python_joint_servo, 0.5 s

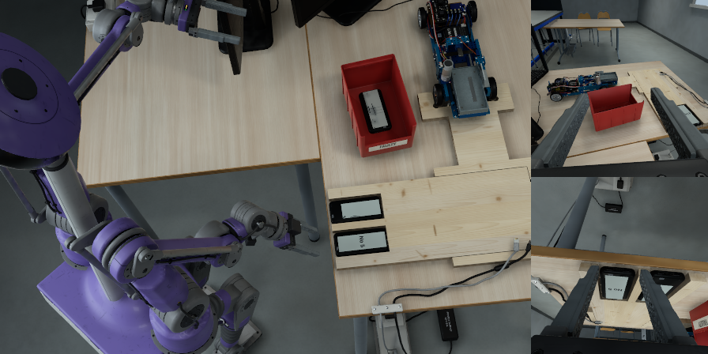R joints 5 -12 140 -25 55 50, 273 -291 51, 40 -40 -82, 70 71 0, 53. L joints 16 -2 89 79 73 91, 494 93 408, 50 -82 -26, -83 -54 11, 80. Torso joints 234. Camera -141 -775 1719, 25 38 -89, 65 -75 -13
right.servo_j([0.083, -0.205, 2.446, -0.445, 0.966, 0.873])
right.gripper.move(0.053)
left.servo_j([0.282, -0.035, 1.558, 1.387, 1.278, 1.588])
left.gripper.move(0.080)
torso.move(0.234)

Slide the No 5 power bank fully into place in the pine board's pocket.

right.servo_j([0.025, -0.469, 2.151, -0.479, 0.992, 0.936])
right.gripper.move(0.080)
